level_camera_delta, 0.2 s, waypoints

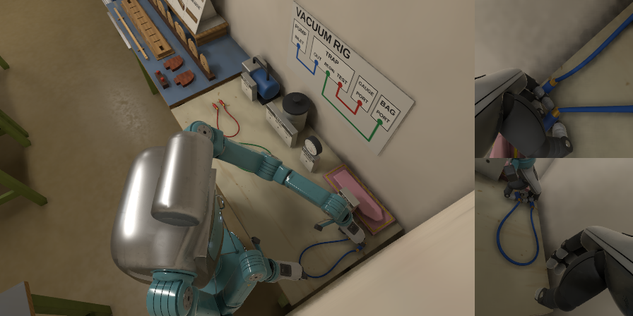R 107 1076 160, 7 100 -1, 99 -7 -7, 34, tips 15 23 124, 21 71 125, 4 71 125. L 361 1181 308, 13 98 14, -74 0 67, 14, tips 17 -26 107, 17 -68 108, 6 -44 74. Base. Camera 1179, -5 87 49, 100 6 0

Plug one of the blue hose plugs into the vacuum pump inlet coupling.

R499501500500500498500t500500500i500500500m500500500 L500502500500500500501t500500500i500500500m500500500 B500500500
